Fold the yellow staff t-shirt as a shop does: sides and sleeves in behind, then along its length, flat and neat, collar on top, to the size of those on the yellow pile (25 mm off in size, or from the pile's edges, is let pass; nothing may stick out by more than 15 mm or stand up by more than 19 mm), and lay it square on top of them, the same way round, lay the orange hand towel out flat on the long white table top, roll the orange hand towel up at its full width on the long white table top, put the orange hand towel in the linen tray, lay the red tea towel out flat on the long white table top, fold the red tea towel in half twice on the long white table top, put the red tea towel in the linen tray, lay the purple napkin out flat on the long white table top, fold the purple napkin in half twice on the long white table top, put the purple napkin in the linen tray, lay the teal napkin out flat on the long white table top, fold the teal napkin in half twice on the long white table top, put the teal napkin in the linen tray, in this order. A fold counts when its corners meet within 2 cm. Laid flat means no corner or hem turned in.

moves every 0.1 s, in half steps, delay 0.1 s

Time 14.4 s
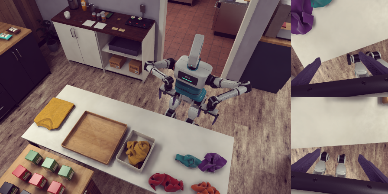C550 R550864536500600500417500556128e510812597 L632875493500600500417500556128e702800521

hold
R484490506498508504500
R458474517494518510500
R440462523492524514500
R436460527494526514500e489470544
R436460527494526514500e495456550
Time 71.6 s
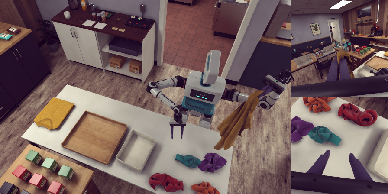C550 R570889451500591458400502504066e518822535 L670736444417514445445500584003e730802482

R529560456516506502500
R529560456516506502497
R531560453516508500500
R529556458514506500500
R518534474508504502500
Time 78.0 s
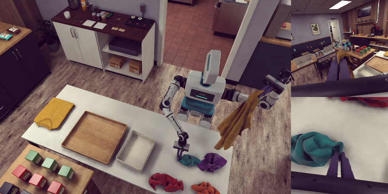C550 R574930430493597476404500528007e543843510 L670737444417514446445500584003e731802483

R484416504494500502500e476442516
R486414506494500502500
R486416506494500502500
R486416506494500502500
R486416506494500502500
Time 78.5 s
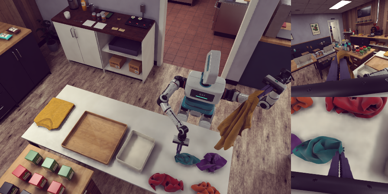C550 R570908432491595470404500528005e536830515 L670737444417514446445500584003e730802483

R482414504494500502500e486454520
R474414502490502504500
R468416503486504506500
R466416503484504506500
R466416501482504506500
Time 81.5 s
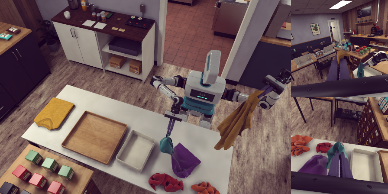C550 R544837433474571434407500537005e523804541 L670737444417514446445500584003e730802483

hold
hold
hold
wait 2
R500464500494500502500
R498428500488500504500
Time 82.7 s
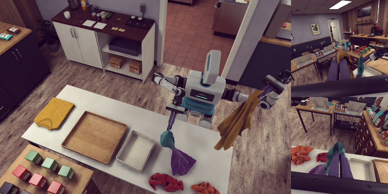C550 R544811433470558424407500537005e527797544 L670737444417514446445500584003e730802482

R500414500484500506500e514478508
R498416500486500506500e516478506
R500416500486500506500e518480506
R500416500484500506500e518480504
R500416500484500506500e518480504
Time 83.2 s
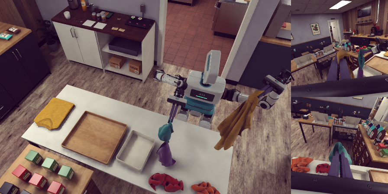C550 R544787433467546417407499537005e531791546 L670737444417514446445500584003e731802482

R500414500484500504500e522480502
R500414500484500504500e522480502
R502416500484500506500e524480500
R500420500486500506500e524482500
R500452500490500504500
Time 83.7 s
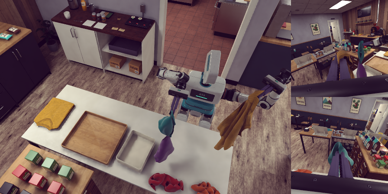C550 R544764433465533412407500537005e538786546 L670737444417514446445500584003e730802482

R500484500
hold
hold
hold
hold
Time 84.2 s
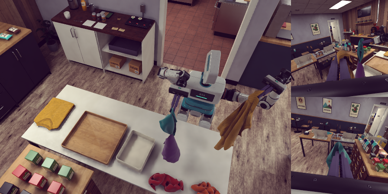C550 R544762433465530412407500537005e538785546 L670737444417514446445500584003e730802483

hold
hold
hold
hold
hold
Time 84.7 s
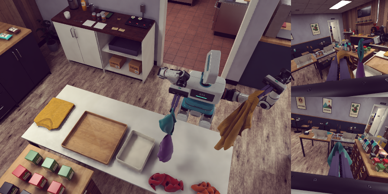C550 R544762433465530412407500537005e538785546 L670737444417514446445500584003e730802483

hold
hold
hold
hold
hold
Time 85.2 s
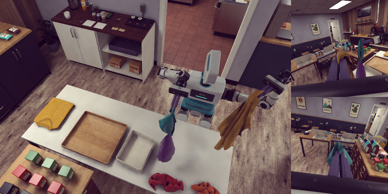C550 R544762433465530412407500537005e538785546 L670737444417514446445500584003e730802483

hold
hold
hold
hold
hold
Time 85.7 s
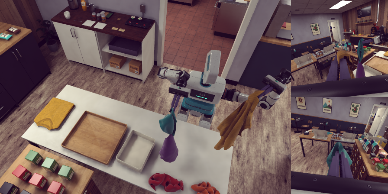C550 R544762433465530412407500537005e538785546 L670737444417514446445500584003e730802483

hold
hold
hold
hold
hold
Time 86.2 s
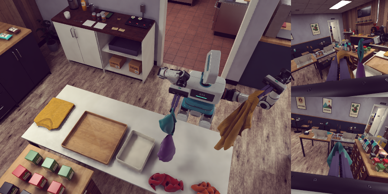C550 R544762433465530412407500537005e538785546 L670737444417514446445500584003e730802483

hold
hold
hold
hold
hold
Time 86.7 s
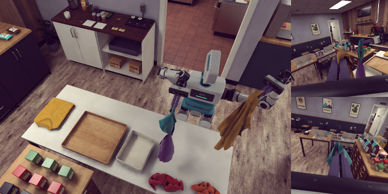C550 R544762433465530412407500537005e538785546 L670737444417514446445500584003e730802483

hold
hold
hold
hold
hold
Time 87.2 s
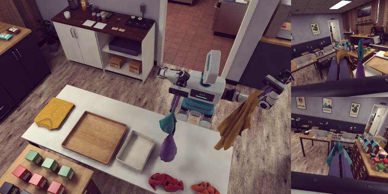C550 R544762433465530412407500537005e538785546 L670737444417514446445500584003e730802483

hold
hold
hold
hold
hold
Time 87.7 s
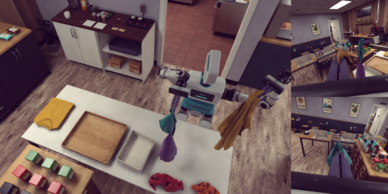C550 R544762433465530412407500537005e538785546 L670737444417514446445500584003e730802483

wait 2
R470500507500502500500
R438502513
R424502517500502500500
R424502517500504500500
R428502517500504500500e474510518
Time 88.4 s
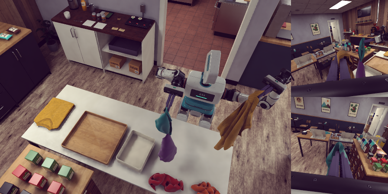C550 R531763436463531412408500539005e531789550 L670737444417514446445500584003e730802482

R430502515500504500500e476510518
R428500517500504500500e478512516
R426502515500504500500e478514514
R428504515500504500500e478514512
R428504515500504500500e480514512
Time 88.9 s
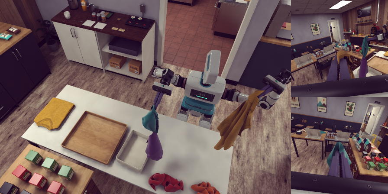C550 R511763440460531414409500542005e525792554 L670737444417514446445500584003e731802482

R428502517e484514510
R428502517500504500500e486514508
R428502515e486512508
R434502513498504500500e488510506
R458504511
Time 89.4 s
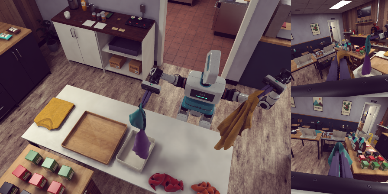C550 R492764445458531415410500544005e521796556 L670736444417514445445500584003e731802482

hold
R502498500
hold
hold
R500504500502500500500
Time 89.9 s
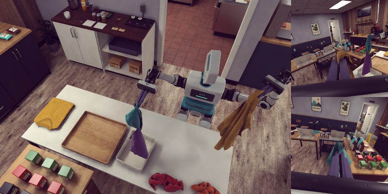C550 R488765446457531415411500545005e521796557 L670737444417514446445500584003e731802482

R500532500506500498500
R498564500510500496500
R496578500510500494500
R498578500510500494500
R500576500512500494500e482520512
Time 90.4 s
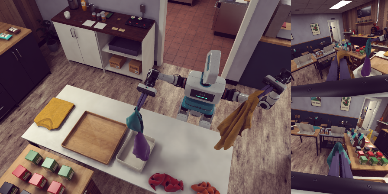C550 R488778445458538417411500545005e516802559 L670737444417514446445500584003e731802482

R498576500512500494500e486518510
R498576500512498494500e486520508
R498576500512498494500
R496574500512500494500
R498576498512500494500
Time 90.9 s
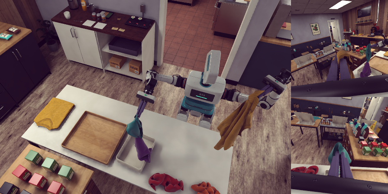C550 R487799445461549422411500545005e512808561 L670737444417514446445500584003e730802482

R500576498512500494500
R500576500512500496500e490516504
R498576502512500496500e492516506
R498576502512500494500e492518502
R500578500512500494500e492520500
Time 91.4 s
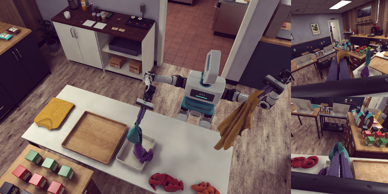C550 R487820445463559428411499545005e509813562 L670737444417514446445500584003e730802483

R500576500512500494500e492518498
R498576500512500494500e494520496
R498576498512500494500e494518494
R496578498512500494500e496518494
R496574498510500494500
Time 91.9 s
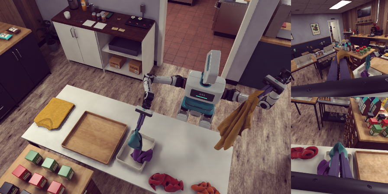C550 R487842445467568435411499545005e507818561 L670736444417514445445500584003e731802482

R496574500510500494500
R498576500512500494500
R498578500512500494500
R496576498512498496500
R496574498510500496500e502514484
